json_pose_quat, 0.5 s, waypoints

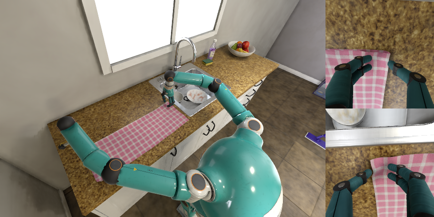R 603 -74 943, 0 0 -100, -100 0 0, 35, tips 0 -27 145, 12 26 147, -12 25 146. L 604 522 944, 1 -1 -100, 100 -1 1, 35, tips 0 27 146, 12 -25 147, -12 -26 147. Camera 60 464 1722, 49 -45 -74, -64 -77 5
{"right": {"position": [0.603, -0.074, 0.943], "rotation": [0.002, -0.708, 0.706, 0.001], "gripper": 0.035, "thumb": [0.000, -0.027, 0.145], "index": [0.012, 0.026, 0.147], "middle": [-0.012, 0.025, 0.146]}, "left": {"position": [0.604, 0.522, 0.944], "rotation": [0.005, 0.711, 0.703, 0.000], "gripper": 0.035, "thumb": [0.000, 0.027, 0.146], "index": [0.012, -0.025, 0.147], "middle": [-0.012, -0.026, 0.147]}}

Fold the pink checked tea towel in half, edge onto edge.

{"right": {"position": [0.603, -0.074, 0.959], "gripper": 0.034, "thumb": [0.000, -0.027, 0.146], "middle": [-0.012, 0.026, 0.146]}, "left": {"position": [0.604, 0.522, 0.960], "rotation": [0.004, 0.711, 0.703, -0.001], "gripper": 0.034}}
